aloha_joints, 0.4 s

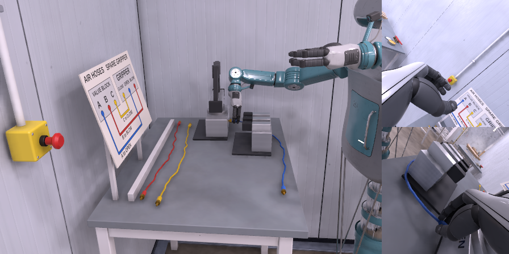R joints 56 48 -28 55 89 -94 -89, 516 -421 934, 5 -1 -100, 14 99 0, 8, tips 15 34 124, 21 56 125, 4 58 125. L joints 53 58 3 141 44 -87 130, 464 298 1363, 79 -61 -6, -61 -79 4, 26, tips 15 -26 124, 21 -67 125, 4 -67 125. Torso joints 332. Base. Camera 735 1157 1520, 0 -93 -36, -100 2 -5
[0.922, 1.005, 0.051, 2.464, 0.764, -1.513, 2.266, 0.27, 0.015, -0.026, 0.124, 0.021, -0.067, 0.125, 0.004, -0.067, 0.125, 0.969, 0.838, -0.481, 0.963, 1.555, -1.644, -1.549, 0.09, 0.015, 0.034, 0.124, 0.021, 0.056, 0.125, 0.004, 0.058, 0.125, 0.332, 0.000, 0.000, 0.000]

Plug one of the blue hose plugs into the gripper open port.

[0.922, 1.005, 0.050, 2.464, 0.763, -1.513, 2.266, 0.27, 0.015, -0.027, 0.124, 0.021, -0.067, 0.126, 0.004, -0.067, 0.125, 0.974, 0.838, -0.479, 0.960, 1.555, -1.642, -1.555, 0.00, 0.018, 0.058, 0.115, 0.020, 0.040, 0.119, 0.005, 0.049, 0.122, 0.332, 0.000, 0.000, 0.000]
